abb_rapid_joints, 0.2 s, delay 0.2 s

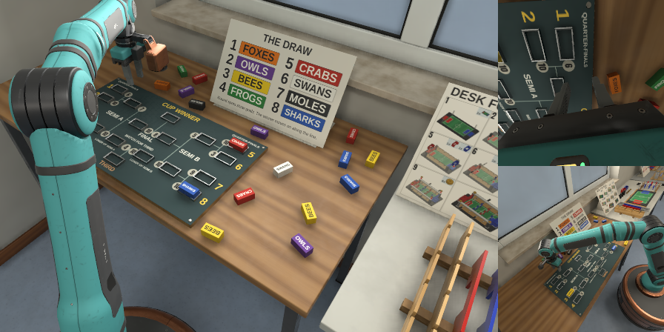R joints -50 23 78 0 78 119, 585 637 875, 0 0 -100, 93 37 0, 42. Camera 108 -400 1556, 49 51 -71, 72 -69 0
MoveAbsJ [-50.5,23.2,78.3,0.1,78.4,118.8], vmax, fine, tool0;
g_MoveTo 41.7;

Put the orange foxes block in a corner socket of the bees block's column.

MoveAbsJ [-45.7,28.2,72.0,-0.3,79.5,109.4], vmax, fine, tool0;
